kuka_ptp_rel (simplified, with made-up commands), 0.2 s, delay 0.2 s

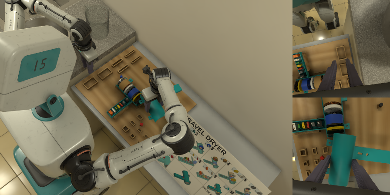R joints 117 22 -123 95 -65 68 -18, 471 -110 96, 0 0 -100, 98 -20 0, 65. L joints 117 55 -103 129 108 -88 72, 334 205 157, 0 0 -100, 1 100 0, 28. Torso joints 362. Base. Camera 7 -468 1279, 35 31 -89, 76 -64 7

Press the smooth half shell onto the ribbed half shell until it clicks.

R: PTP_REL {A1 0.69, A2 -0.99, A3 -0.67, A4 0.18, A5 0.65, A6 -0.99, A7 8.96}
R: GRIP(55.5)
